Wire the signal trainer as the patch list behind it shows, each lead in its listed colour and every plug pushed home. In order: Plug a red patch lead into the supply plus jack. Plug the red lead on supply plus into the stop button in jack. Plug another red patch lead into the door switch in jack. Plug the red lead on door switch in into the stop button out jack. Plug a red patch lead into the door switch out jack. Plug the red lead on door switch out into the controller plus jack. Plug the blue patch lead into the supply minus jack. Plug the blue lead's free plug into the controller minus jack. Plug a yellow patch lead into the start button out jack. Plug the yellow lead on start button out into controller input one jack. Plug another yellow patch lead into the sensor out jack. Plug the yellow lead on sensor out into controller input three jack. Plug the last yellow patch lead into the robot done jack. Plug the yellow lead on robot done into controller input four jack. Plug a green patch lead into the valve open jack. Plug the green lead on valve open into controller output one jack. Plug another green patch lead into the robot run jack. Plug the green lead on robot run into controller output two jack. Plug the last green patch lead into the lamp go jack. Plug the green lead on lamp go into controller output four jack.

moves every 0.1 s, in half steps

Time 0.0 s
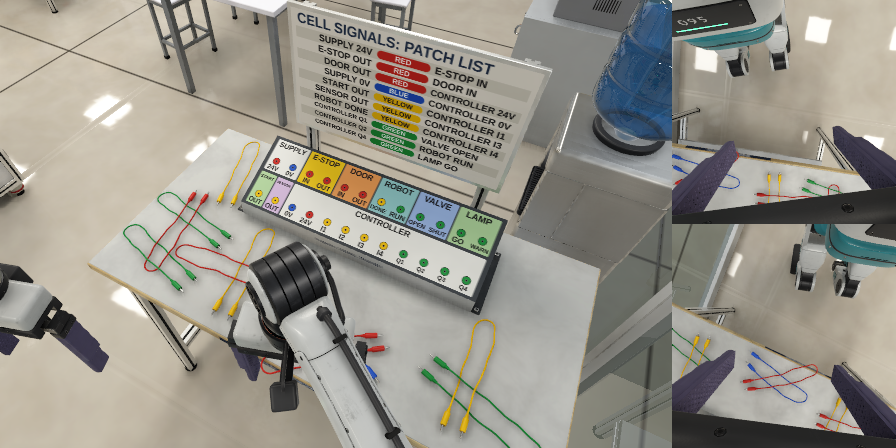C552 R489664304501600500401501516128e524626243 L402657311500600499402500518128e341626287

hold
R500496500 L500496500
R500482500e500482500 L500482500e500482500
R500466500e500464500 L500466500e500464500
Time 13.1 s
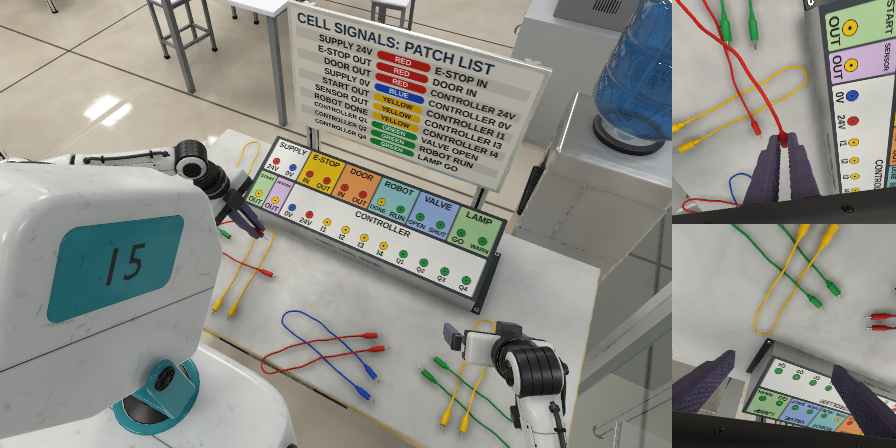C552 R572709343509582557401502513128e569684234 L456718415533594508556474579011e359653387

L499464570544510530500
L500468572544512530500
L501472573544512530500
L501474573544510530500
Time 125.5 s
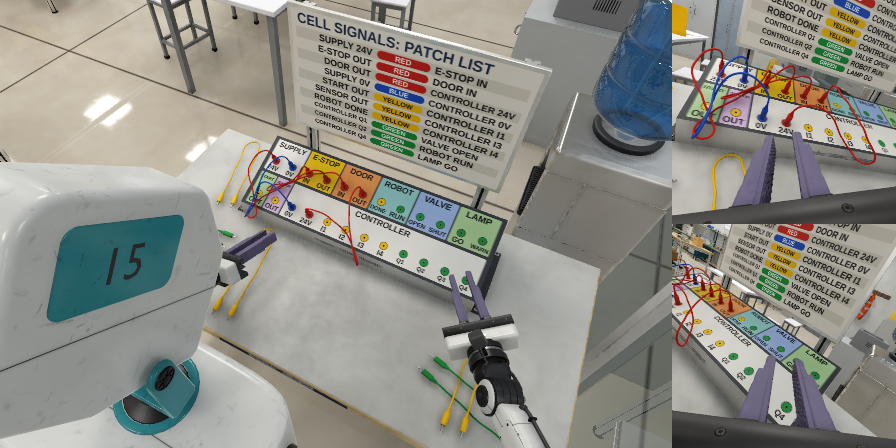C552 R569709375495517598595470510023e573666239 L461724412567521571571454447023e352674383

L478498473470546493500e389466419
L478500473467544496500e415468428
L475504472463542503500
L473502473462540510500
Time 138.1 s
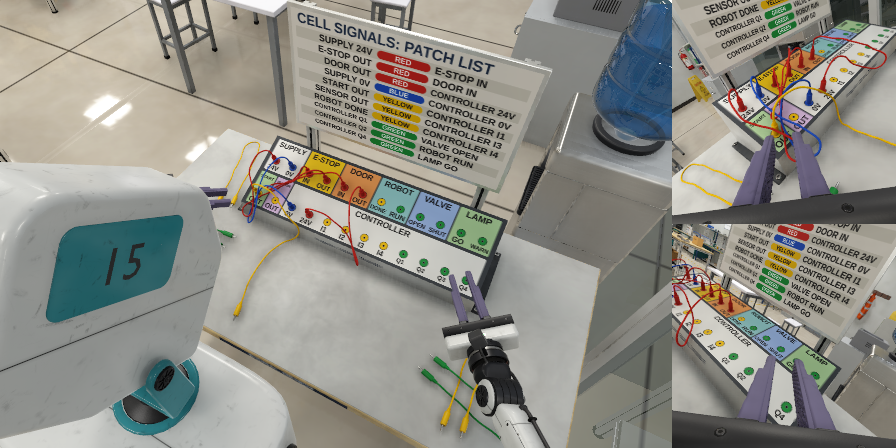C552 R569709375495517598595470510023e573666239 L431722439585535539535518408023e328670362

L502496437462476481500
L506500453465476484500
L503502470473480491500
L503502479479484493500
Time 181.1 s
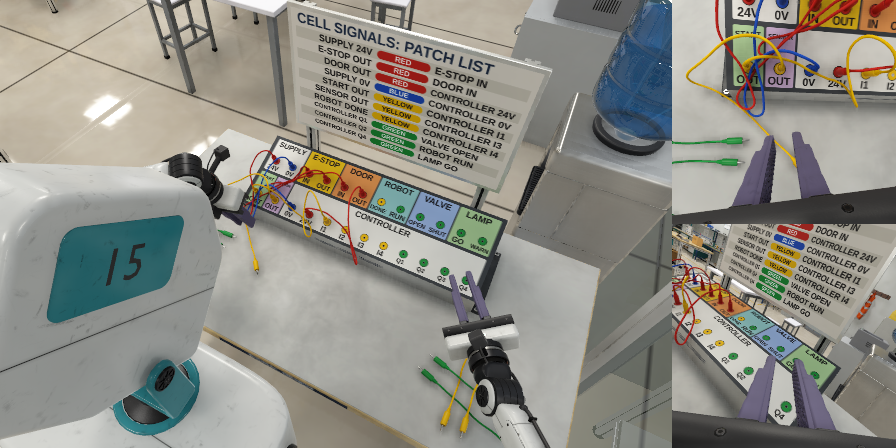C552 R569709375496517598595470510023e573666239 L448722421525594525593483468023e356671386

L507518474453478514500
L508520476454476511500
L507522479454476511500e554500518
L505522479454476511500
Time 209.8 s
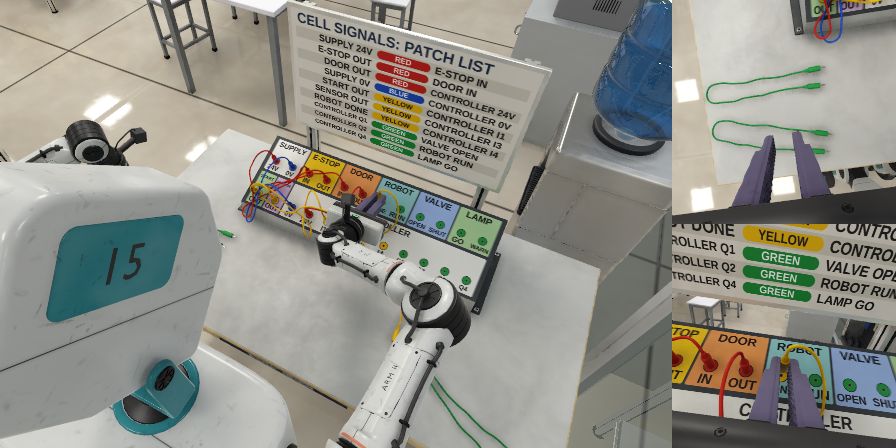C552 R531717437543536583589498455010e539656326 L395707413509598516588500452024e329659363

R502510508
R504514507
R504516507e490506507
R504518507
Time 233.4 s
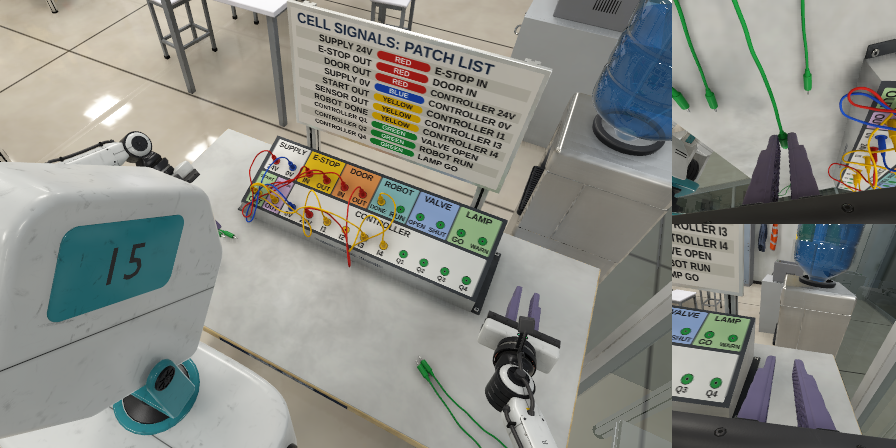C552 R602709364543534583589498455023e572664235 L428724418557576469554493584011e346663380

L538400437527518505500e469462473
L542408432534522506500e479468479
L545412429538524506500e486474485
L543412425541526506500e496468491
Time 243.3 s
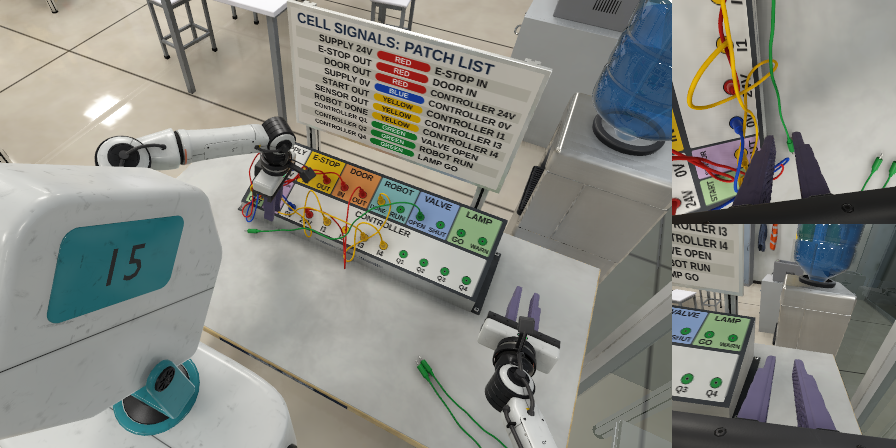C552 R602709364543534583589498455023e572664235 L459724430481598505464497407023e411643389

L435550521519484544500e542546499
L443556515513490531500e520548504
L464554509507496514500e499540507
L480536505
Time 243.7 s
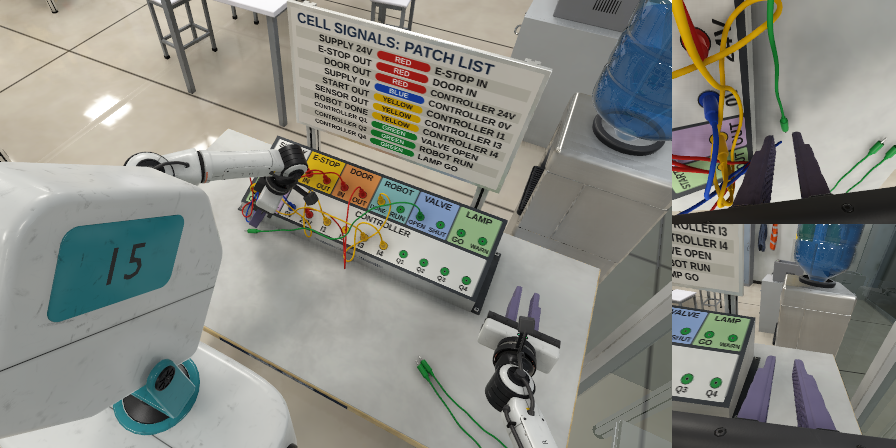C552 R602709364543534583589498455023e572664235 L448736433458590512473499404023e416653390

L494516501
L500502500500500500500
hold
hold
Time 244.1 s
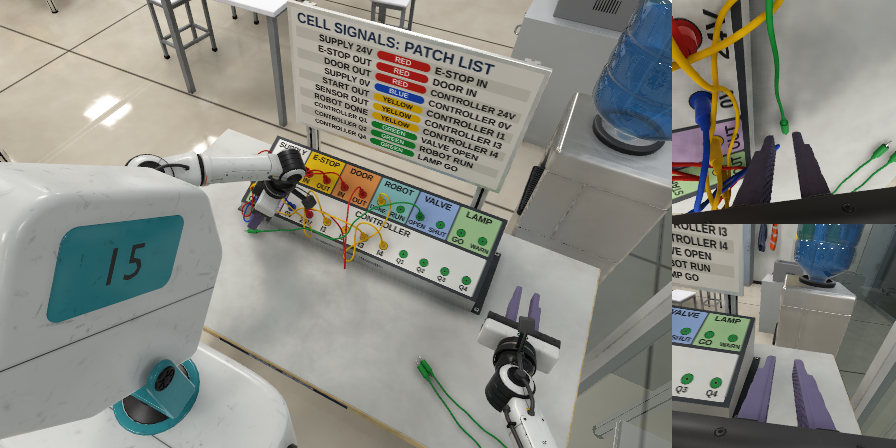C552 R602709364543534583589498455023e572664235 L447737433458590512473500404023e415654390

L494514501500502500500
L487532502501504502500
L487540504e492530506
L490536503e492532506
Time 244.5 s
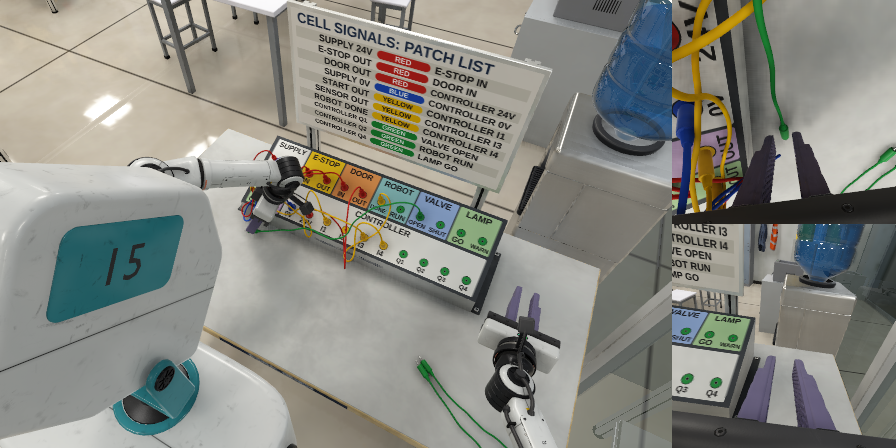C552 R602709364543534583589498455023e572664235 L445743434457589513471500404023e414657391

L496522502
L500508500500502500500
hold
hold
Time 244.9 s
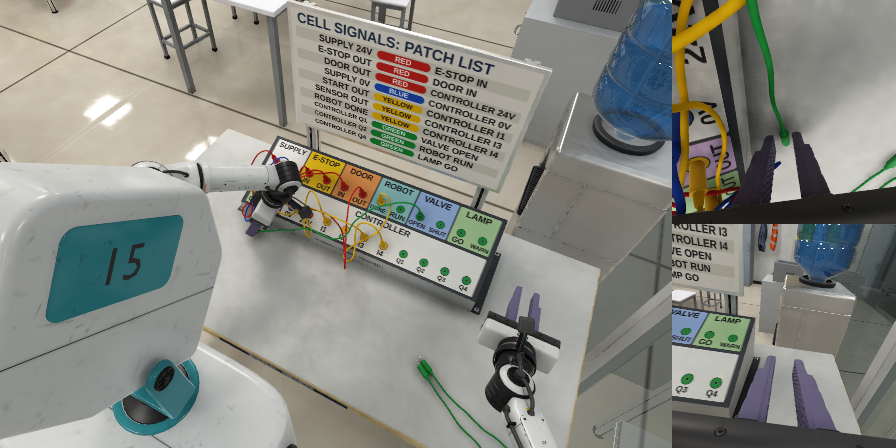C552 R602709364543534583589498455023e572664235 L445746434458590513470500404023e413659392

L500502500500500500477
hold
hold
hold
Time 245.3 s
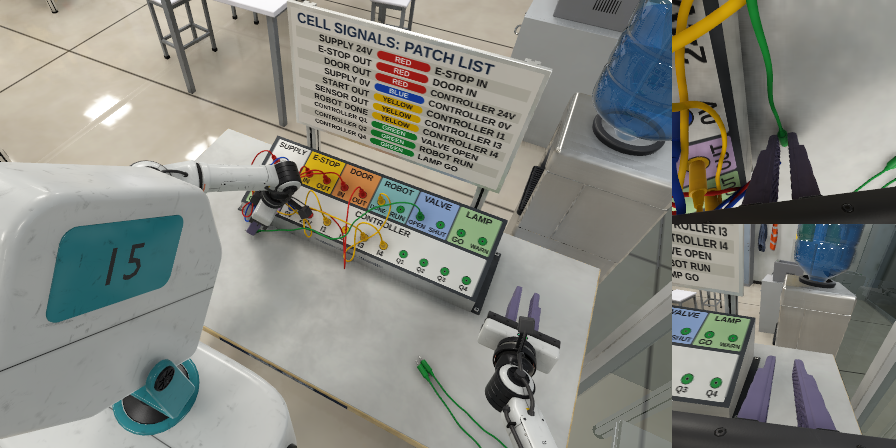C552 R602709364543534583589498455023e572664235 L445746434458590513470500404012e413659392

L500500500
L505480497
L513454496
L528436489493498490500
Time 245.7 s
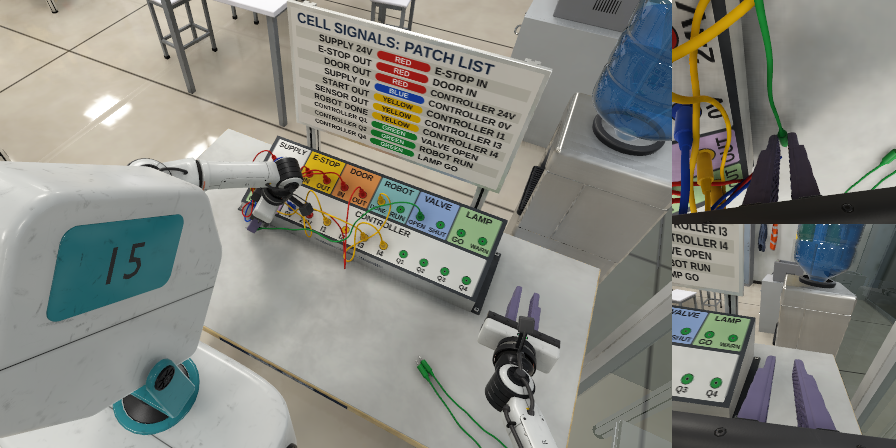C552 R602709364543534583589498455023e572664235 L446741434458590513470500405012e413657391

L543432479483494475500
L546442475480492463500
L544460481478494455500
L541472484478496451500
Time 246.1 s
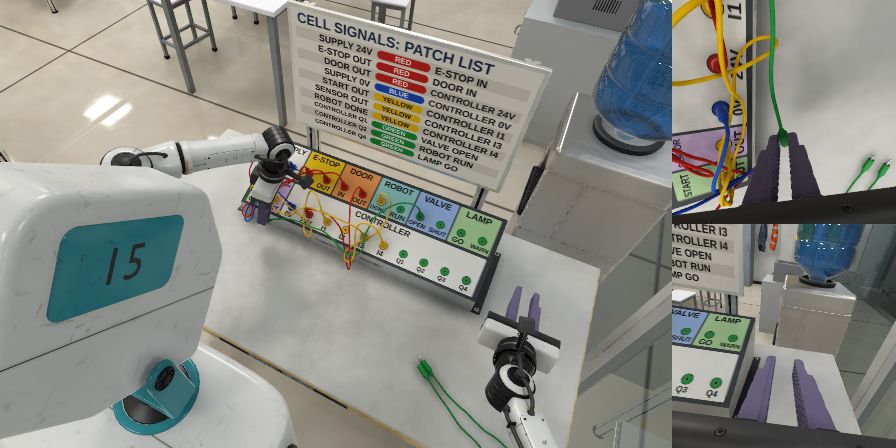C552 R602709364543534583589498455023e572664235 L456729429482598499473494404012e405651393

L538480486480496450500
L539482483483496448500
L542480481485498447500
L549478478486498449500
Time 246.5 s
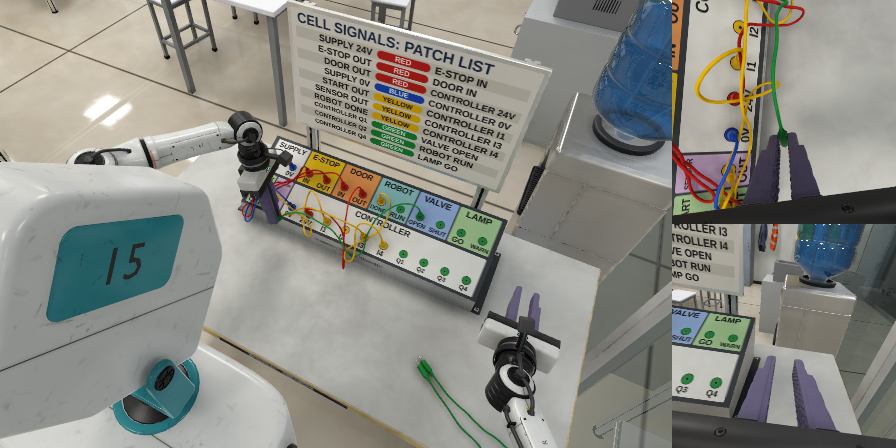C552 R602709364543534583589498455023e572664235 L464724426521597486473492404012e389654394

L561480474486500449500
L566480472488496448500
L568482471490490447500e451538495
L569482473491486446500e454538494
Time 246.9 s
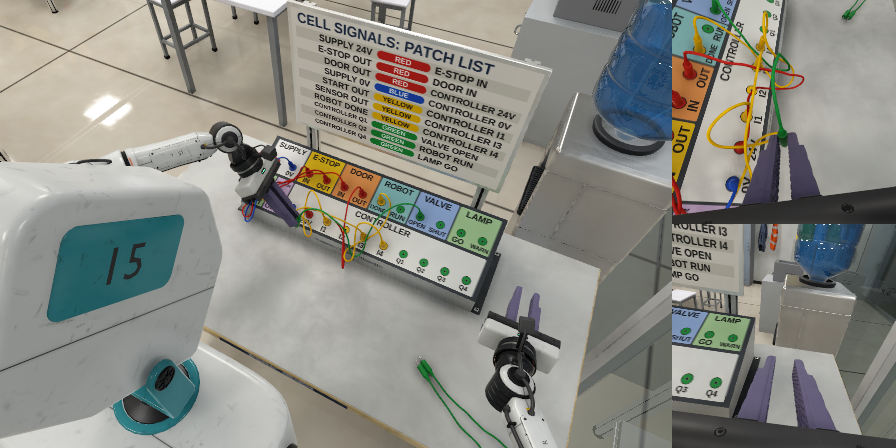C552 R602709364543534583589498455023e572664235 L478720420557580479473494404012e378662394

L572480474492484448500e460548491
L577480471491480451500e474552493
L582482468489476454500e482552491
L579488470490470462500e496534496
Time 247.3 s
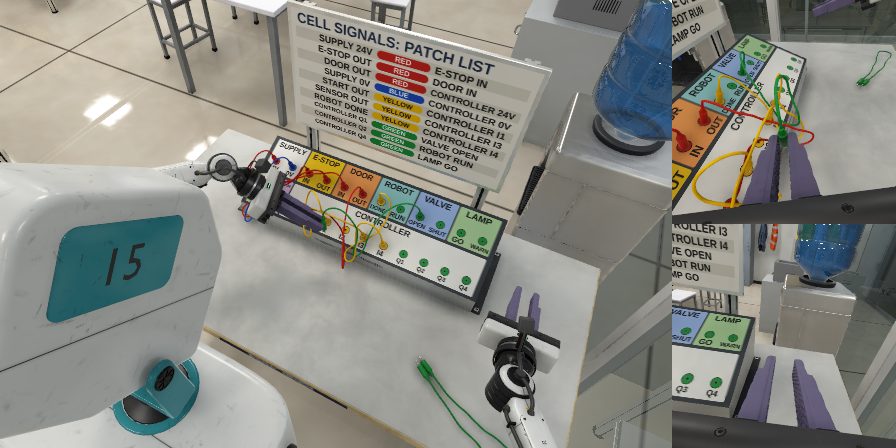C552 R602709364543534583589498455023e572664235 L495716413584552486486495401012e372673392

L570496474494466474500e508496503
L565498473497468481500
L552496474499476489500
L535496480503484496500
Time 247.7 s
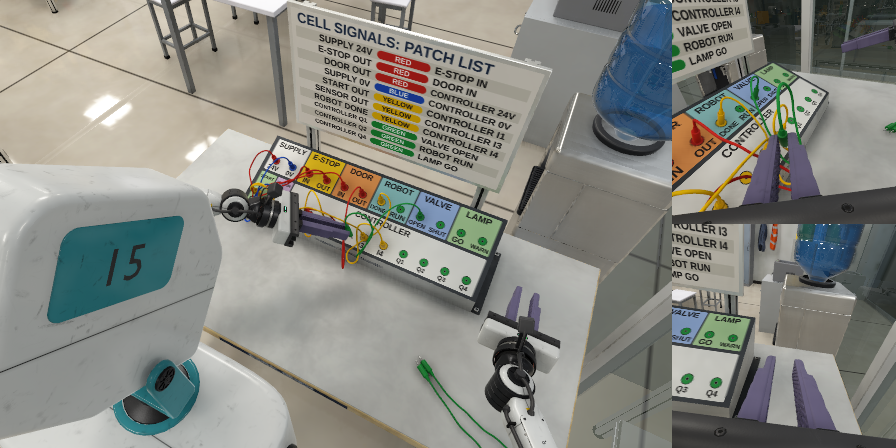C552 R602709364543534583589498455023e572664235 L509715407592539505508493401012e378664394

L524496490505486502500
L519496497506486504500
L519498502506484504500
L521500498505484502500
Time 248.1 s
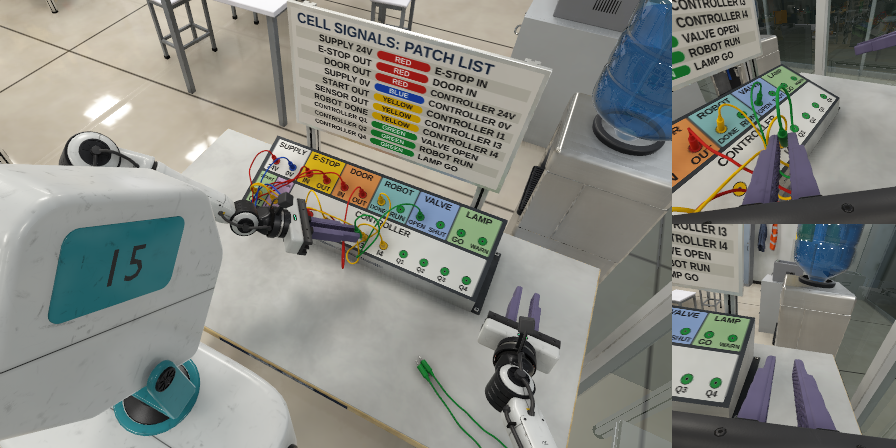C552 R602709364543534583589498454023e572664235 L514714405591539516518497402012e397640391

L530500494509486505500
L556502486521486514500e618444446
L575506481529484522500e640450426
L584522481530486521500e639482425
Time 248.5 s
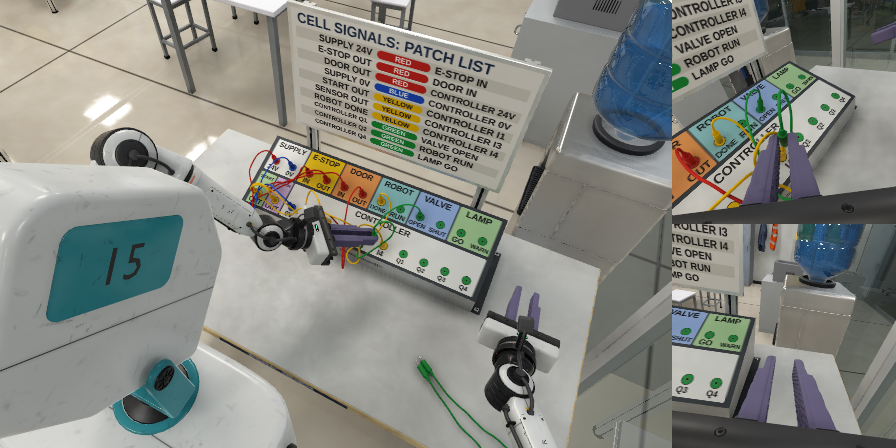C552 R602709364543534583589498454023e572664235 L526715403585543531529512405012e420628380

L588538483528490515500e621522438
L569548490516496510500e578548473
L540548500e531554505
L518532505500500500500e506544517
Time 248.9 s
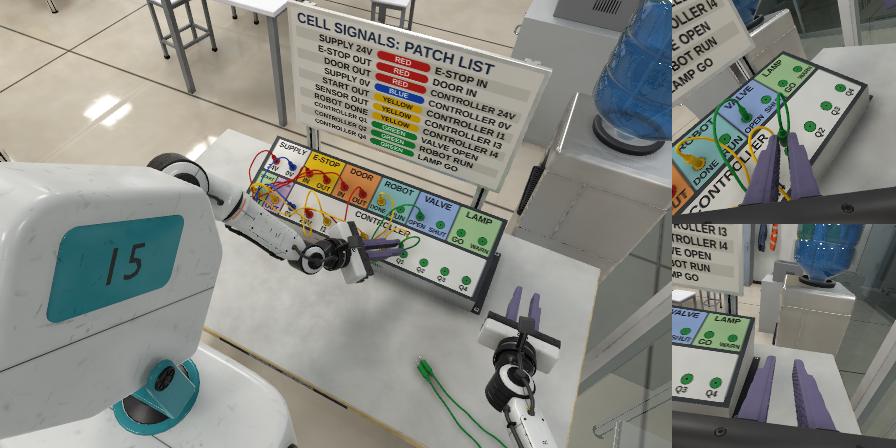C552 R602709364543534583589498455023e572664235 L540724402579545541531527409012e438636373

L505514502
hold
L501498497500502500500
hold
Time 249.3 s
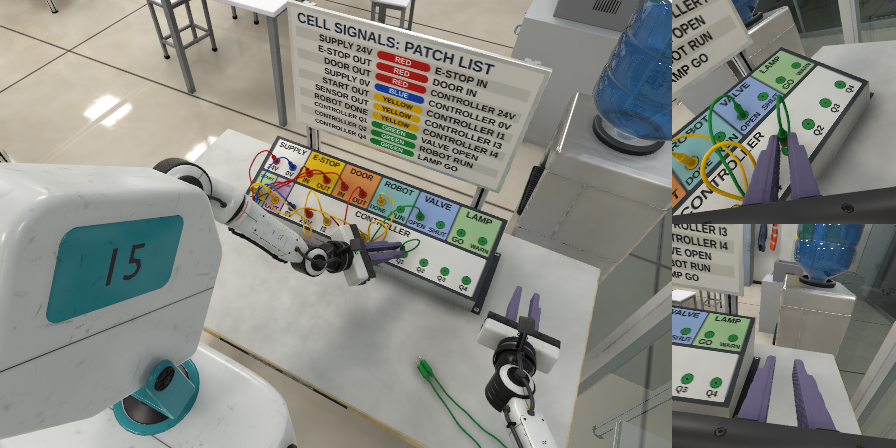C552 R602709364543534583589498455023e572664235 L541726402579545541531527409012e438638374

hold
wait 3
L502498499
hold
hold
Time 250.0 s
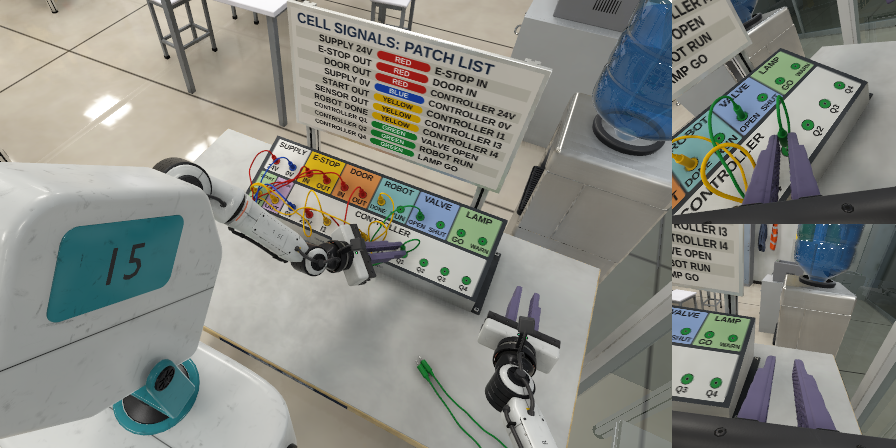C552 R602709364543534583589498455023e572664235 L541725402579545541531527409012e438638374

hold
L502506499503500496500
L502514499504500496500e495528516
L504518503503500496500e492534520
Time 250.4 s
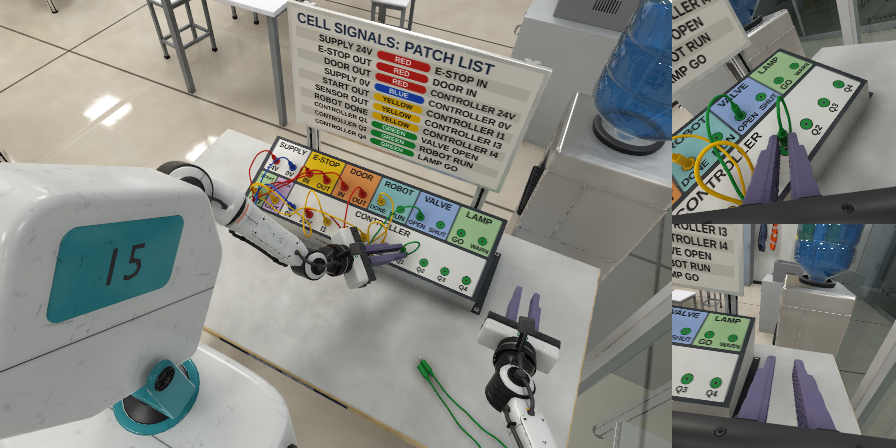C552 R602709364543534583589498455023e572664235 L541727402580543541532528409012e438641375

L503516505e493530517
L500516504e492526515
L500516504
hold
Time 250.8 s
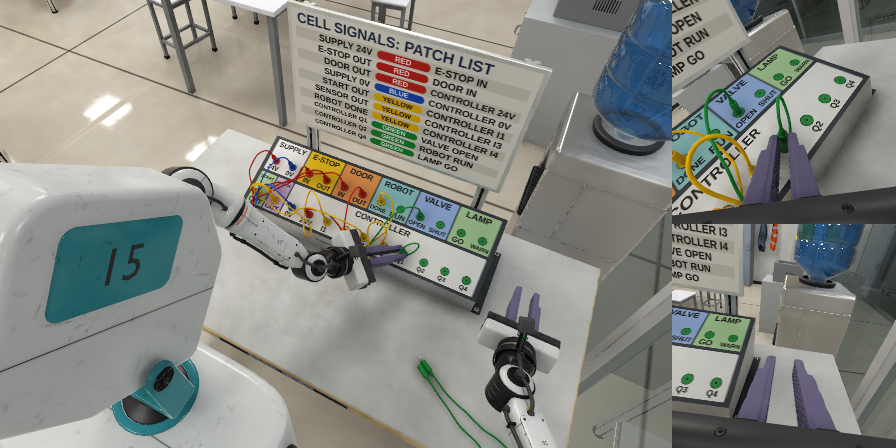C552 R602709364543534583589498455023e572664235 L542730403581542542532528410012e436647378

hold
L498506501
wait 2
L499514503e496514506
L501522506e495528512
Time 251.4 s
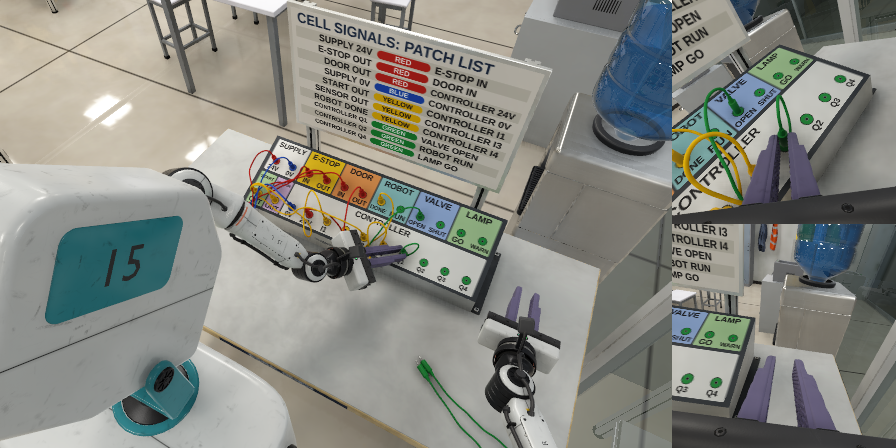C552 R602709364543534583589498455023e572664235 L542731403581541542532528410012e436648379

L503534510498500501500e494542514
L505546515e493548512
L504542512e500534504
L503540510e507514496
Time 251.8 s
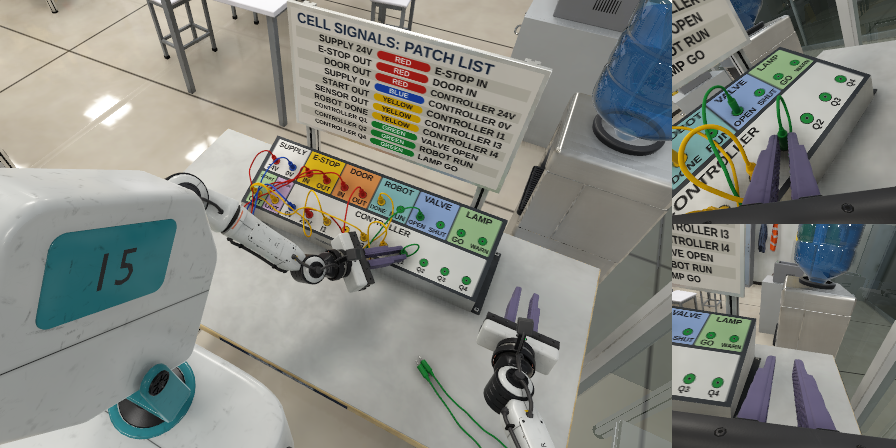C552 R601709363543534584589498455023e572664235 L542732403583538541532529410012e433655382

L498524505e500500500
L495508498e495492503
L494504496e496486500
Le499490498
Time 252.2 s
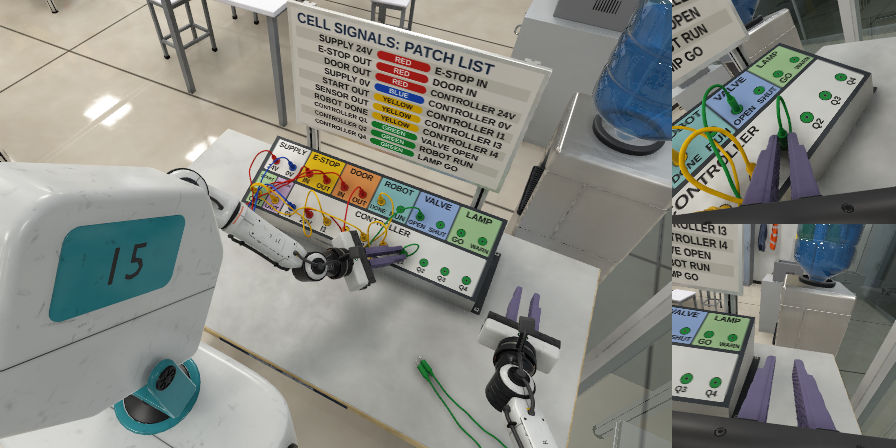C552 R602710364543534583589498455023e572664235 L542732403581541541532528409012e432654383

hold
hold
L496504497499500503514
L496504497499500503512
hold
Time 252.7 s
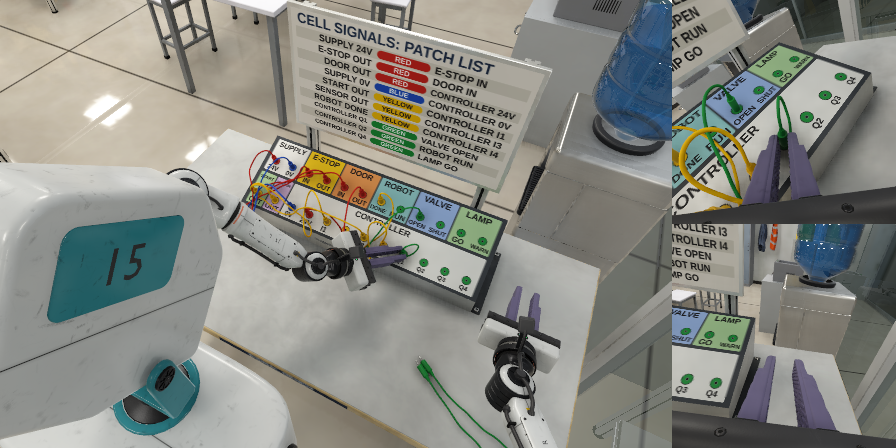C552 R602709364543534583589498455023e572664235 L542732403581542541532528409012e432654383

hold
hold
hold
L495500498
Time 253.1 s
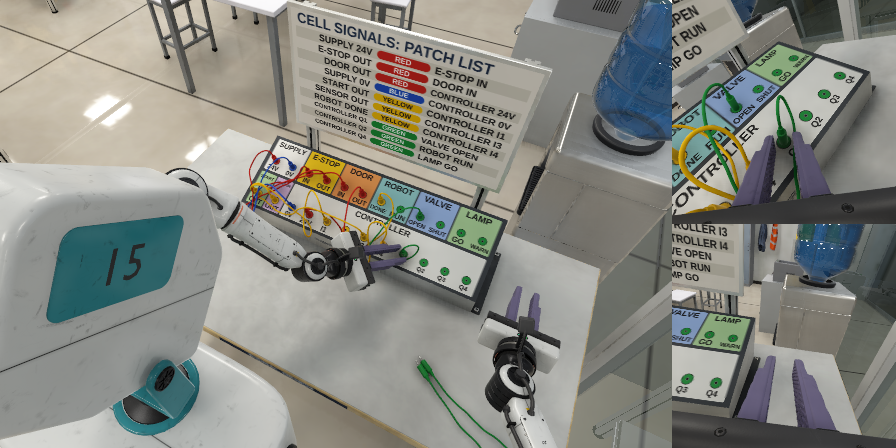C552 R602709364543534583589498455023e572664235 L541732403581542541532528409024e432653383

L476488487e474496515
L455474476e445496529
L435460467497498499500e430482530
L421456466493494499500
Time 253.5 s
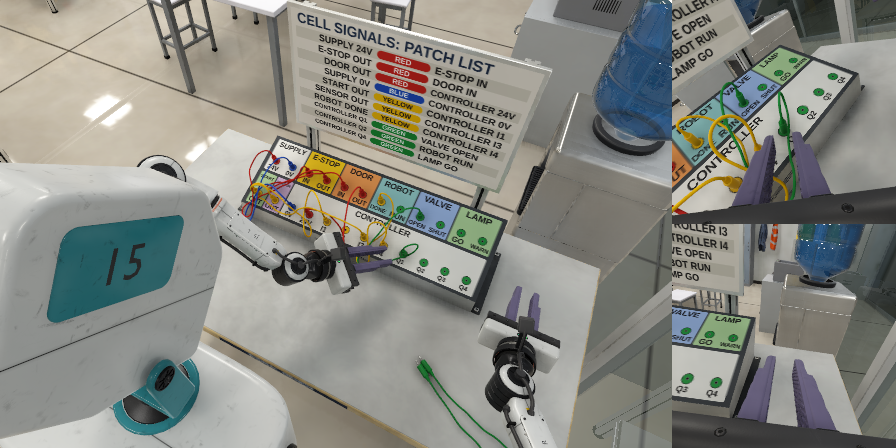C552 R602710364543534583589498455023e572664235 L530726397580543542533527409024e422651388

L414464475481486498500
L412476490467476496500
L420488500458470496500
L429494501457468499500
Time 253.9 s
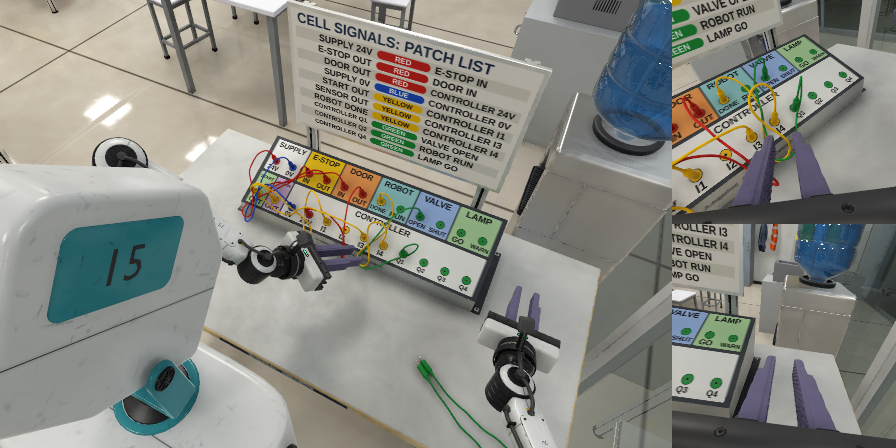C552 R602709364543534583589498455023e572664235 L512721395573552544550503413024e407644391

L435498503457466503500
L432500502457464508500
L428502502461464512500
L424504504464462518500
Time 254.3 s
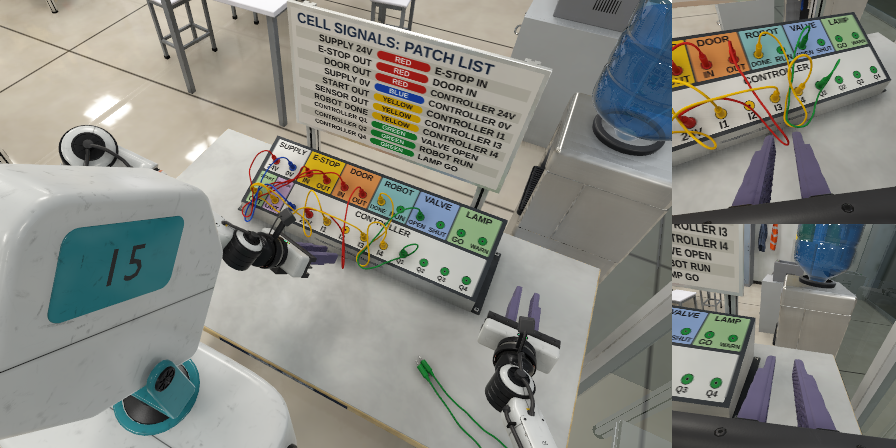C552 R602709364543534583589498455023e572664235 L496720395558570543571483432024e397636389

L423504507467460523500
L423504507469462527500
L420504506469464527500
L416502506466464526500
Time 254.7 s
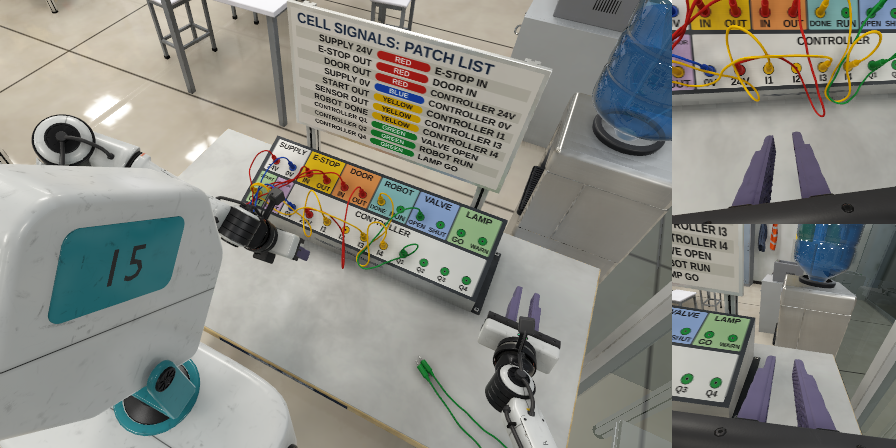C552 R602709364543534583589498455023e572664235 L480721397532588536590485459024e393628386

L419502507462466523500
L423500507459468520500e464506504
L424502509457468517500e459516507
L426504508457468512500e453526508
